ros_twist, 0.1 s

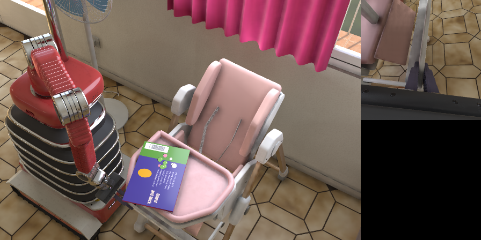R 510 -116 455, 59 22 -78, -7 -95 -31, 12. Camera 1203 -801 2092, -36 56 -75, 84 55 1

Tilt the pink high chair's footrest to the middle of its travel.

twist: {linear: {x: 0.000, y: 0.001, z: 0.036}, angular: {x: -0.20, y: 0.04, z: 0.00}}
gripper: {position: 0.000}
